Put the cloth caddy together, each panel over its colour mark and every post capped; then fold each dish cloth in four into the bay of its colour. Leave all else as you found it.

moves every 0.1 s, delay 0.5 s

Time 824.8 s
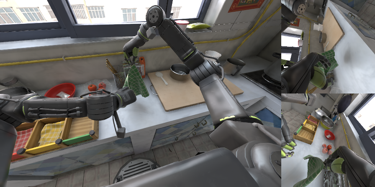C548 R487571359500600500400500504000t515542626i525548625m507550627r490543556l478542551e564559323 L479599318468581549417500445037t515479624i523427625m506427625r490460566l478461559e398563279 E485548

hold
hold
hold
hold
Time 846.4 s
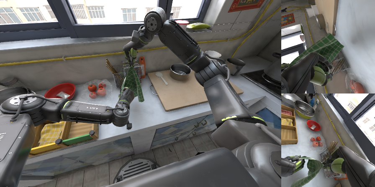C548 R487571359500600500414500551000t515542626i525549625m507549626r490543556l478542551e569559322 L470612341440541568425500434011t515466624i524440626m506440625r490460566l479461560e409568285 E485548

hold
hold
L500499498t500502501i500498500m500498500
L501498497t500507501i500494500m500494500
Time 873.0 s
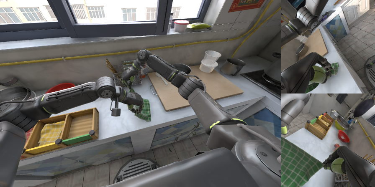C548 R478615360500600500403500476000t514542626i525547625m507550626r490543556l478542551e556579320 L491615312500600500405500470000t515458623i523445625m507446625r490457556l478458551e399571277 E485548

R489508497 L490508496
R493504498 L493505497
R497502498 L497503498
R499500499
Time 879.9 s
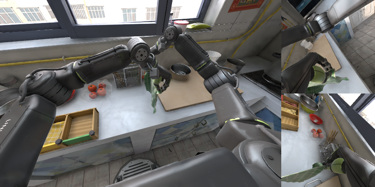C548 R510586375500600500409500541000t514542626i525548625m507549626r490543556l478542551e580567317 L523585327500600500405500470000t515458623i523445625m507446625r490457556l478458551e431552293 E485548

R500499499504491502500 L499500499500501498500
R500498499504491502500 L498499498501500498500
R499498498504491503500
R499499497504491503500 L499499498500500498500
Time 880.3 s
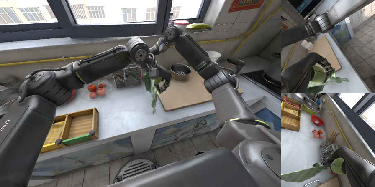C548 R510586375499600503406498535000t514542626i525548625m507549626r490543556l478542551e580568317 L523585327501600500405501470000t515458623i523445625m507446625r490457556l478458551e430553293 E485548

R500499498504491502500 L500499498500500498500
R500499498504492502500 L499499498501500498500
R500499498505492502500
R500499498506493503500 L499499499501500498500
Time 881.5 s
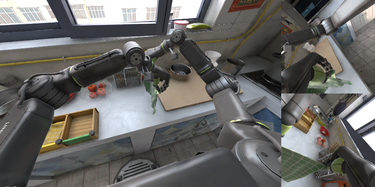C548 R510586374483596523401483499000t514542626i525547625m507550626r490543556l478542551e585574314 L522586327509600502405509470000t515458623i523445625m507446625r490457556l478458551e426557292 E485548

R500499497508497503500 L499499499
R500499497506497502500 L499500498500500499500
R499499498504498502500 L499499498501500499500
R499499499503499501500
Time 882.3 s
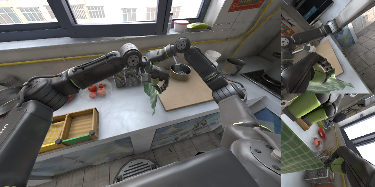C548 R510585374472586543404476485000t514542626i524547625m507550626r490543556l478542551e591578309 L522585327513599503405514471000t515458623i523446625m507446625r490457556l478458551e425558292 E485548

hold
hold
hold
hold
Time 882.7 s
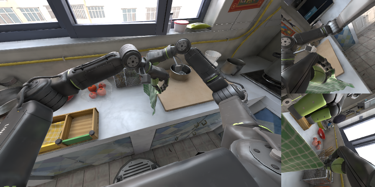C548 R510585375472585544404476484000t514542626i524547625m507550626r490543556l478542551e591578309 L522585327513599504405514471000t515458623i523446625m507446625r490457556l478458551e425559292 E485548

hold
hold
hold
hold
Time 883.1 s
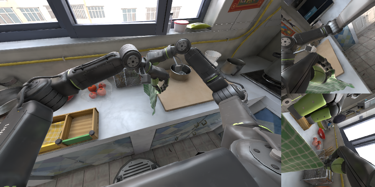C548 R510586375472585544404477484000t514542626i524547625m507550626r490543556l478542551e591578309 L522585327513599504405514471000t515458623i523446625m507446625r490457556l478458551e425559292 E485548

hold
R499499498
hold
hold
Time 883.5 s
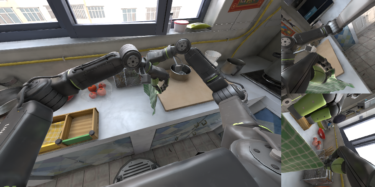C548 R510586375472585544404476484000t514542626i524547625m507550626r490543556l478542551e591578309 L522585327513599504405514471000t515458623i523446625m507446625r490457556l478458551e425559292 E485548

hold
hold
hold
hold
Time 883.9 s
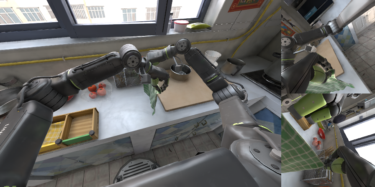C548 R510586375472585544404476484000t514542626i524547625m507550626r490543556l478542551e591579309 L522585327513599504405514471000t515458623i523446625m507446625r490457556l478458551e425559292 E485548

hold
hold
hold
hold
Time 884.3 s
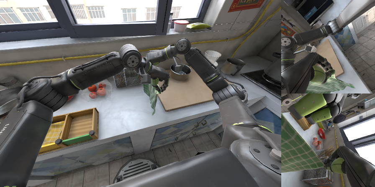C548 R510586374472585544404476484000t514542626i524547625m507550626r490543556l478542551e591579309 L522585327513599504405514471000t515458623i523446625m507446625r490457556l478458551e425559292 E485548

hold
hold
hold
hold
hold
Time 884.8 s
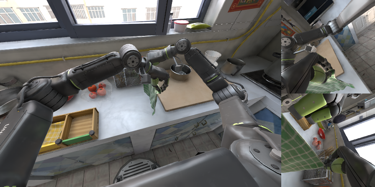C548 R510586375472585544404477484000t514542626i524547625m507550626r490543556l478542551e591579309 L522585327513599504405514471000t515458623i523446625m507446625r490457556l478458551e425559292 E485548

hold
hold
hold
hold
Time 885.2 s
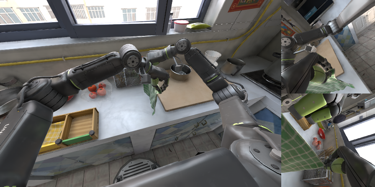C548 R510586375472585544404476484000t514542626i524547625m507550626r490543556l478542551e591579309 L522585327513599504405514471000t515458623i523446625m507446625r490457556l478458551e425559292 E485548

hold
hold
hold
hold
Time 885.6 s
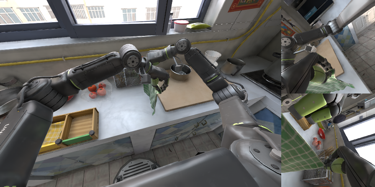C548 R510586375472585544404476484000t514542626i524547625m507550626r490543556l478542551e591579309 L522585327513599504405514471000t515458623i523446625m507446625r490457556l478458551e425559292 E485548

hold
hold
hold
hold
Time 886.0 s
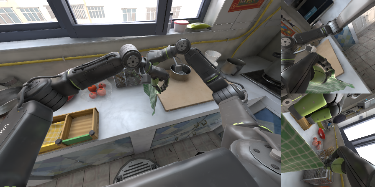C548 R510586375472585544404476484000t514542626i524547625m507550626r490543556l478542551e591579309 L522585327513599504405514471000t515458623i523446625m507446625r490457556l478458551e425559292 E485548

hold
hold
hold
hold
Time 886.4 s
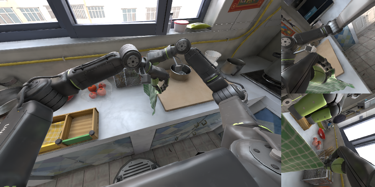C548 R510586375472585544404476484000t514542626i524547625m507550626r490543556l478542551e591579309 L522585327513599504405514471000t515458623i523446625m507446625r490457556l478458551e425559292 E485548

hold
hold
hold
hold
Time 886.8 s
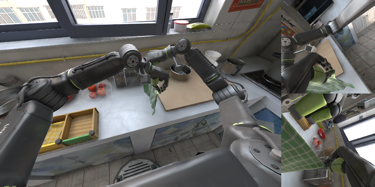C548 R510586375472585544404476484000t514542626i524547625m507550626r490543556l478542551e591579309 L522585327513599504405514471000t515458623i523446625m507446625r490457556l478458551e425559292 E485548

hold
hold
R497499498 L497499498
R494499497 L494499497
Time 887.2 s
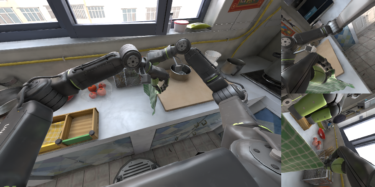C548 R510586375472585544404476484000t514542626i524547625m507550626r490543556l478542551e591579309 L522585327513599504405514471000t515458623i523446625m507446625r490457556l478458551e425559292 E485548

R489499495 L489499495
R484499493 L484499492
R480499492 L479499491
R477500492 L476499490e478501492
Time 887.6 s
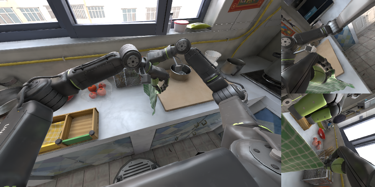C548 R510586375472585544404476484000t514542626i524547625m507550626r490543556l478542551e591579309 L522585327513599504405514471000t515458623i523446625m507446625r490457556l478458551e424559292 E485548

R475500490 L475500490e477499491
R474499489 L475500491
R474499490 L474500491
R473499490 L474500491
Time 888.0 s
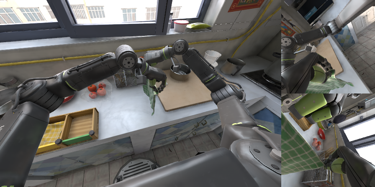C548 R505586373472585544404477484000t514542626i524547625m507550626r490543556l478542551e588579310 L517585325513599504405514471000t515458623i523446625m507446625r490457556l478458551e418560290 E485548

R473499489 L474500491
R474499489 L474500490
R474499490 L474500490
R474498491 L474500490
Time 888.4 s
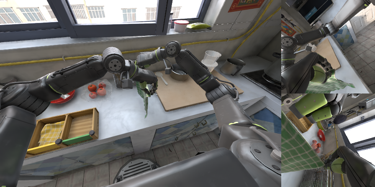C548 R494586369472585544404477484000t514542626i524547625m507550626r490543556l478542551e584580312 L507586322514599504405514471000t515458623i523446625m507446625r490457556l478458551e408560285 E485548

R474499491 L473500490
R475499490 L474500491
R476500490e484498505 L475500491
R478501492 L478501491
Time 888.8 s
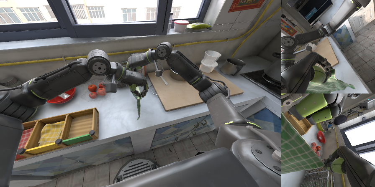C548 R483586365472585544404477484000t514542626i524547625m507550626r490543556l478542551e577581315 L496586318514599504405514471000t515458623i523446625m507446625r490457556l478458551e399562279 E485548

R482503493 L483503493
R488507494 L489506494
R496510496 L496509496
R502511498 L502511497
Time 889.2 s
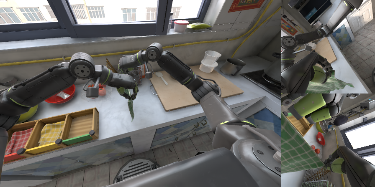C548 R472587361472585544404477484000t514542626i524547625m507550626r490543556l478542551e570580317 L485587314514599504406514471000t515458623i523446625m507446625r490457556l478458551e391564272 E485548

R506511500 L507512499
R508511500 L510512500
R510511500 L512511501e506503506
R512509501 L512510501
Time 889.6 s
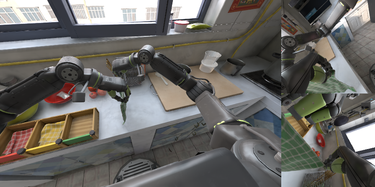C548 R466589359472585544404477484000t514542626i524547625m507550626r490543556l478542551e566582318 L478589312514599504405514471000t515458623i523446625m507446625r490457556l478458551e387566267 E485548

R514509501 L513508501
R514508501 L514508502
R514509502 L514508502
R514509502 L514508501
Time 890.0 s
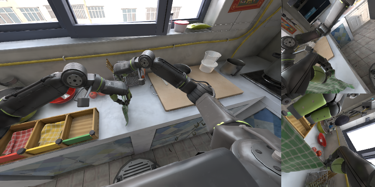C548 R469595359472585544404477484000t514542626i524547625m507550626r490543556l478542551e569585316 L482595312513599503405514471000t515458623i523446625m507446625r490457556l478458551e388568269 E485548

R514509502 L513508501
R513509501 L513509501
R513510501 L513510501
R512510501 L512510501
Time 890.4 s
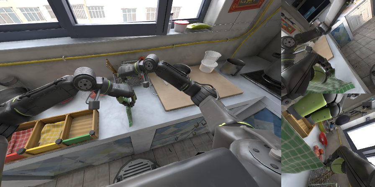C548 R474599360472585544404477484000t514542626i524547625m507550626r490543556l478542551e574587314 L487599313513599503405514471000t515458623i523446625m507446625r490457556l478458551e392570272 E485548

R512509502 L512509501
R512509502 L512509502
R513509502 L512509502
R513509502 L511510501
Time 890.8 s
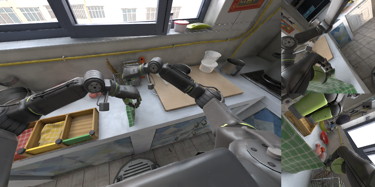C548 R479603361472585544404476484000t514542626i524547625m507550626r490543556l478542551e579589311 L492603314513599503405514471000t515458623i523446625m507446625r490457556l478458551e396572275 E485548

R512510502 L511510501
R511510502 L511511502
R511510501 L511511502
R511510501 L511511501
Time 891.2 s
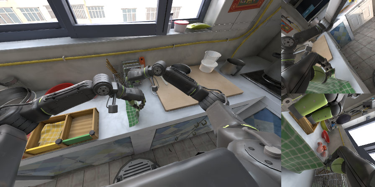C548 R486608363472585544404477484000t514542626i524547625m507550626r490543556l478542551e583590308 L498608316513599503405514471000t515458623i523446625m507446625r490457556l478458551e401575278 E485548

R511510501 L511511500
R511511501 L511510501
R511510501 L511510502e510503505
R511510501 L511510501
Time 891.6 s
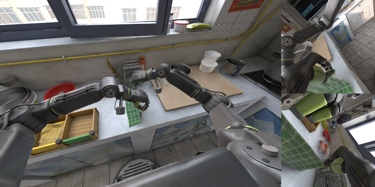C548 R490613364472585544404476484000t514542626i524547625m507550626r490543556l478542551e587591306 L503612317513599503405514471000t515458623i523446625m507446625r490457556l478458551e405578280 E485548

R509508501 L509508501
R507506501 L507507500
R504505500 L505505500
R502503500
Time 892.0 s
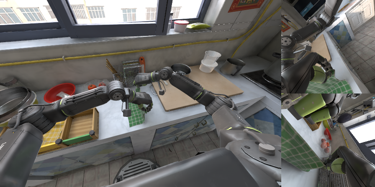C548 R495618365472585544404476484000t514542626i524547625m507550626r490543556l478542551e589593303 L508617318513599503405514471000t515458623i523446625m507446625r490457556l478458551e409580282 E485548

L500499499
R500499499
hold
hold
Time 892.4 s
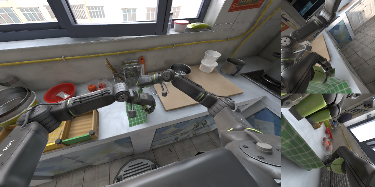C548 R499621366472585544404476484000t514542626i524547625m507550626r490543556l478542551e591593302 L512621319513599503405514471000t515458623i523446625m507446625r490457556l478458551e412581283 E485548

hold
hold
hold
hold
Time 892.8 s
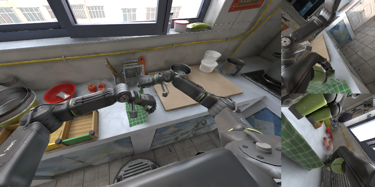C548 R500622366472585544404476484000t514542626i524547625m507550626r490543556l478542551e591593301 L512621319513599503405514471000t515458623i523446625m507446625r490457556l478458551e413581283 E485548

hold
hold
hold
hold
